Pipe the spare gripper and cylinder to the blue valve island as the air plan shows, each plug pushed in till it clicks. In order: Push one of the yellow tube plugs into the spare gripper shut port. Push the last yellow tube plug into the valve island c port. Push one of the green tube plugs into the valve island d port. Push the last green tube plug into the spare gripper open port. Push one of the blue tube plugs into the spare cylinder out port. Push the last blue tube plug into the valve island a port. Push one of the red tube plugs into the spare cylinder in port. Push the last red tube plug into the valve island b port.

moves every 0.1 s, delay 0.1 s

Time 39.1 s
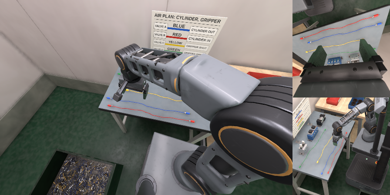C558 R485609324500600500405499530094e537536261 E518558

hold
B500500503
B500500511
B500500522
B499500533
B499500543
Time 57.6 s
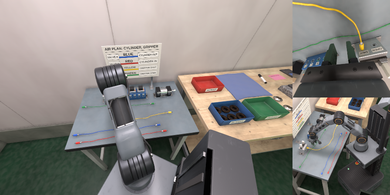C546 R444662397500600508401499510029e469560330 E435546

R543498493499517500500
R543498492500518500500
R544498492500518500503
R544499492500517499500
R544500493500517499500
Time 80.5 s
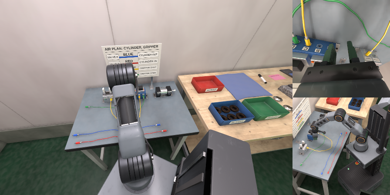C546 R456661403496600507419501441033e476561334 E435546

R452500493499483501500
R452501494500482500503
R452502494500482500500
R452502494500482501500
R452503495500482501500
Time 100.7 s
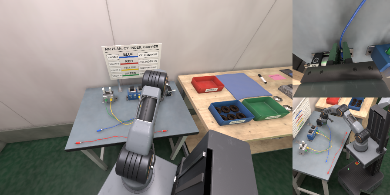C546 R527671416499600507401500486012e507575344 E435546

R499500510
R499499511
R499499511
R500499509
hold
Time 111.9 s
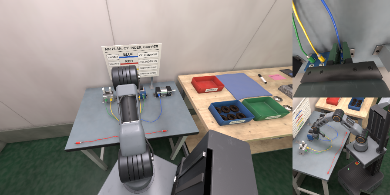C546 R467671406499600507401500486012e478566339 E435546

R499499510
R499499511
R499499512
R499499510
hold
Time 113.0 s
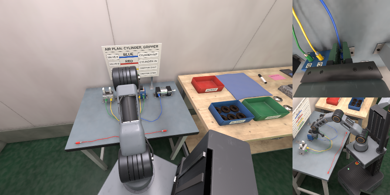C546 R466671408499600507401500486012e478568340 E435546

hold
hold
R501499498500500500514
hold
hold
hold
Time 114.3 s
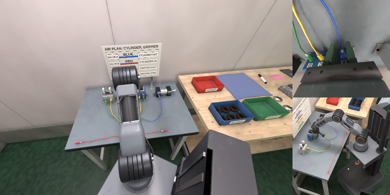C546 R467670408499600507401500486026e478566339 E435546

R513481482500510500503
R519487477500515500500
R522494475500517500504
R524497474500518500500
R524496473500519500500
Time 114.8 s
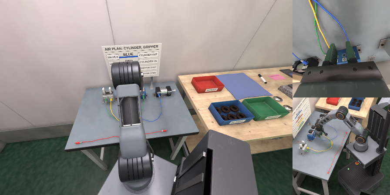C546 R474662398500600508400500506030e482557330 E435546

R524496473499519500500
R523497474499518500503
R523499474500518499500
R523499474500519499500
R523500474500519500500
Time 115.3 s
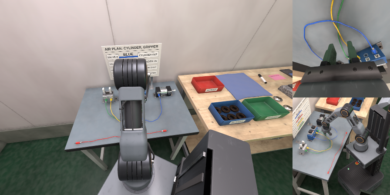C546 R488661383503600507409500540033e488550321 E435546

R524501474500518500503
R524501474499518500500
R523502473499519500500
R523503473500519499500
R523504474500518499500
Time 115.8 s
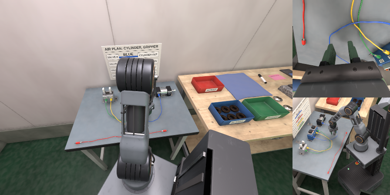C546 R501662369505600505429500570036e492546313 E435546

R523505474500518500500
R523506474500519500503
R522506474499519500500
R522506475499518499500
R523506475500518499500
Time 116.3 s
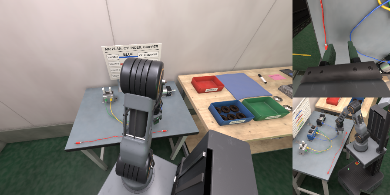C546 R514664355506600503458500591036e497544308 E435546

R522505475500518500500
R517504480500514500500
R511503487500509499500
R506502494500505499500
hold
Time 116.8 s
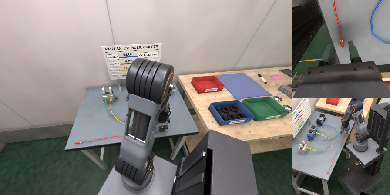C546 R524667343508600502484500599039e501543305 E435546

R500500500499500500500
hold
hold
hold
R501505500500500500496
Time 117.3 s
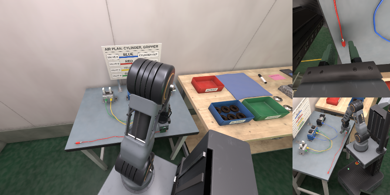C546 R524667343508600501486500599039e502544305 E435546

R501511501500500500488
R502517503500499500500
R503521503500499500488
R502520502
R501515501
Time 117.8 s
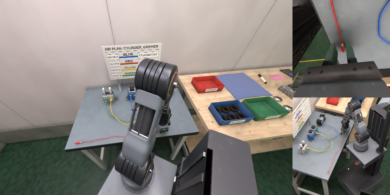C546 R525676344508600501485501599026e505547312 E435546

R500511500
R500509500
R500505500
hold
hold
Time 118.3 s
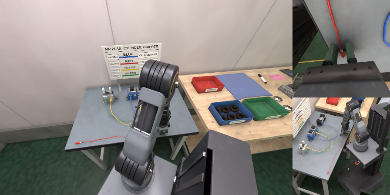C546 R526680344508600501485500599026e508551318 E435546

R500501500500500500474
hold
hold
hold
hold
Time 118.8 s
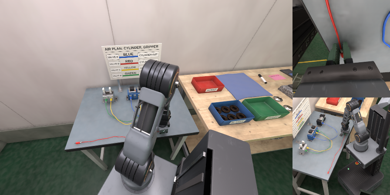C546 R525680344508600501485500599013e508551318 E435546

hold
hold
hold
R501495500500498500500
R501487500500496500500
R502479504500492500500
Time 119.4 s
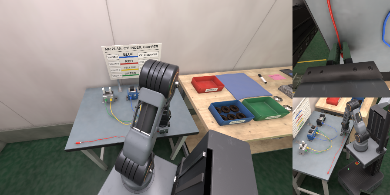C546 R526679344508600501483500599012e508550317 E435546

R503474510500487500500
R506477517500484500500
R508484522500483500500
R509491526500482500500
R509494527500482500500
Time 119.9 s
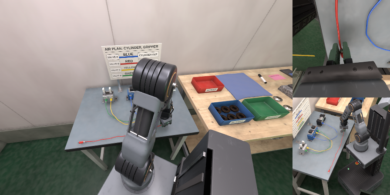C546 R528668352507600503458500591012e504546310 E435546

R510495527500483500500
R510495528500482500500
R510495529500482500500
R510496528500482500500
R510497528501482500500
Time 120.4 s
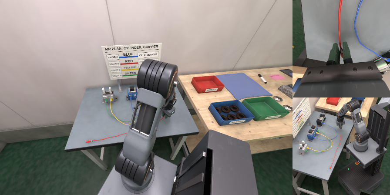C546 R534665367505600505430500571012e507549316 E435546

R510497530501482500500
R510498530500483500500
R511499530500483500500
R512500531500482500500
R511500532500482500500
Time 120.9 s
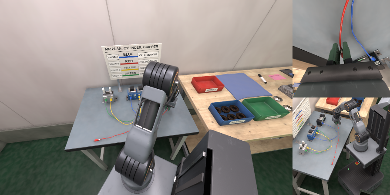C546 R539664384503600507410500544012e510555324 E435546

R511501532501482500500
R511501532501482500500
R511502532500483500500
R510505532500483500500
R509511530501482500500
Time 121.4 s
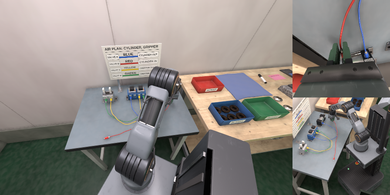C546 R545664401500600507401500511012e514565333 E435546

R507514527501483500500
R505513520501487499500
R502510513500491499500
R501505506
R500502502500499500500
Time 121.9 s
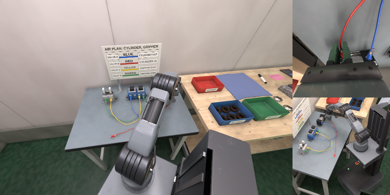C546 R548671412499600507401500486012e517578342 E435546

hold
hold
hold
R505500504
R509500509
R508500511
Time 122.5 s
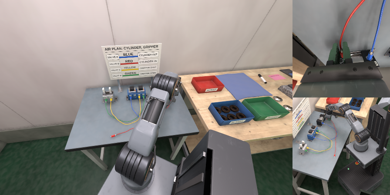C546 R549671413499600507401500486012e518579342 E435546

R503499511
R500499510
R499500509
R499500509
R499500510501500500500
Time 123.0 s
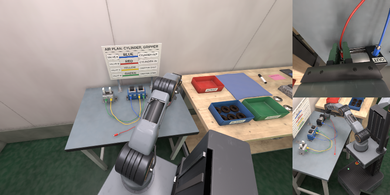C546 R550670418499600507401500486012e519585345 E435546

R499500511
R499500512
R500499509
hold
hold
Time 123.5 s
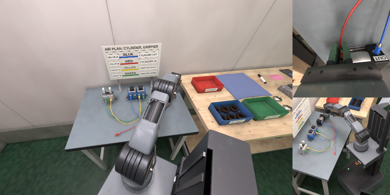C546 R550670421499600506401499486012e519588347 E435546

R500499506
R501499503
R501500500
R501500498
hold
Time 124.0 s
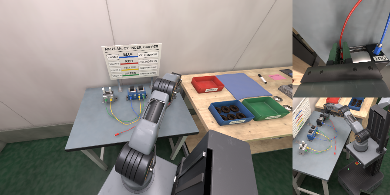C546 R550671420499600507401500486012e519587346 E435546

R500499498
hold
hold
R500499498500500500514
hold
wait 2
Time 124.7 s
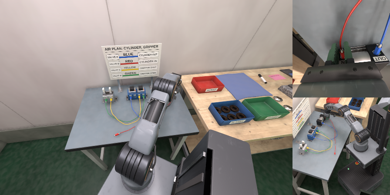C546 R550671420499600508401500486022e519586345 E435546

hold
hold
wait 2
R500494498
R499487495500499500500
R493482488500495500500
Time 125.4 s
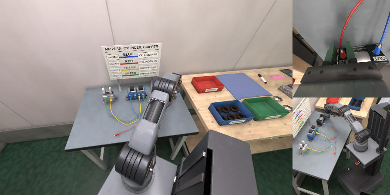C546 R550670419499600508401500486026e519585345 E435546

R484481482500491500503
R474487477500486500500
R468494473499483500500
R465497471499482500500
R464497471500481501500
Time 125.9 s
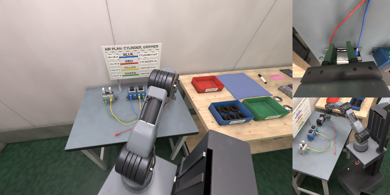C546 R540663409498600508406501467029e513570338 E435546

R465497472500481501500
R465497472499481500503
R465497472499481500500
R465498472500481501500
R465499472500481501500
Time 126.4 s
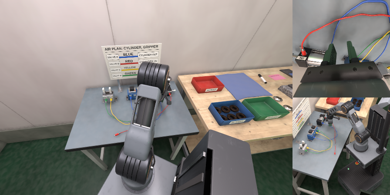C546 R521661394496600506423500436032e504557328 E435546

R466499472499482500503
R466500472499482500500
R465501471500481500500
R465501472500481501500
R466502472499481501500
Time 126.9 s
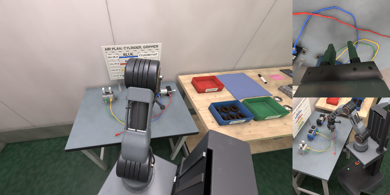C546 R502661378494600504451501413035e495549319 E435546

R466503472499482500500
R466503472500482500503
R466503472500481501500
R467504472500481501500
R466505473500482500500
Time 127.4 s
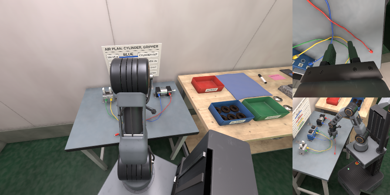C546 R483663363493600501484500401035e488545311 E435546

R466505472499482500500
R466505472499481501500
R466505473500481501500
R467505474500482501500
R469505475500483501500
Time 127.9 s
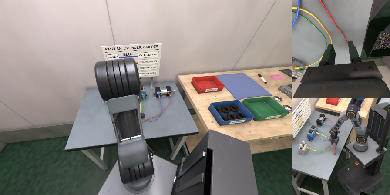C546 R464666347493600499520500402038e481543306 E435546

R477503481500488500500
R485502488499492500500
R493501495499496501500
hold
hold
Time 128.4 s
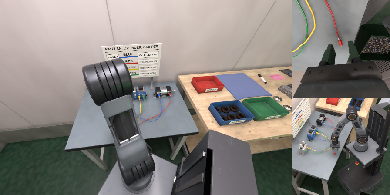C546 R453667338493600497540500408038e476543304 E435546

hold
hold
R499505501500499500497
R499511502500499500489
R499518503500498500500
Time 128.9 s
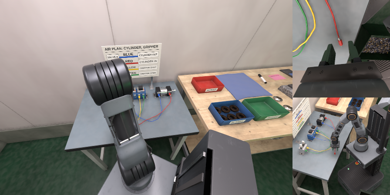C546 R453668339493600497540500408038e475543305 E435546

R500522504500497500488
R500520503
R500515502
R500511500
R500508500
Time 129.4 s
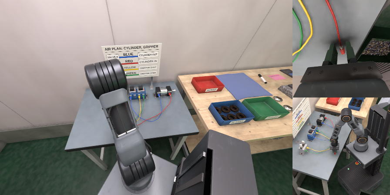C546 R453678340493600496543500410026e470549315 E435546

R500505500
hold
hold
R500501500500500500474
hold
hold
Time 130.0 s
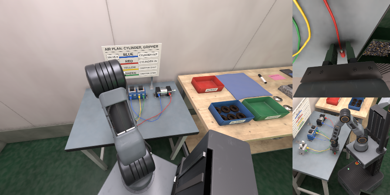C546 R453680340493600497543500410026e469550317 E435546

hold
hold
hold
hold
hold
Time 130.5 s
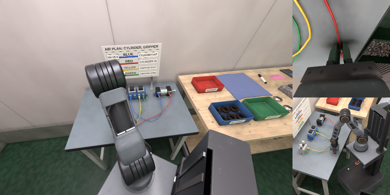C546 R453680340493600497543500410012e469550317 E435546

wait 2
R500495499500502500500
R500488500500505500500
R501480504500510500500
R502476508499514500500
R504478512500516500500
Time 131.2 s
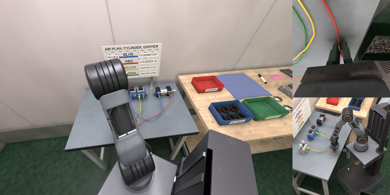C546 R453674341492600497533500405012e472547313 E435546

R505484515500517500500
R506490518500518500500
R506494520500518500500
R506495521500518499500
R507496520500518499500
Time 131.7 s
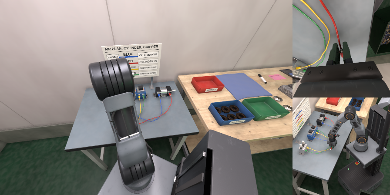C546 R456667350492600500500500400012e477545309 E435546

R507496521500518500500
R507496521500517500500
R507496522500517500500
R507497522501518500500
R508497522501518500500
